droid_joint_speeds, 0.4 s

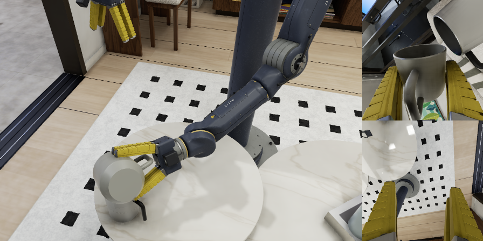R joints 71 35 -84 104 109 -108 91, 558 -161 904, 0 0 -100, 20 -98 0, 110. L joints 24 6 -18 45 0 26 57, 786 186 724, 98 -20 0, 10 52 -85, 98. Camera 974 606 1325, -50 -53 -68, -74 68 1

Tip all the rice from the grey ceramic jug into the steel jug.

[0.00, 0.00, 0.00, 0.00, 0.00, 0.00, 0.00, 0.00, 0.01, 0.00, -0.01, -0.01, -0.03, 0.01, -0.04, 0.19]
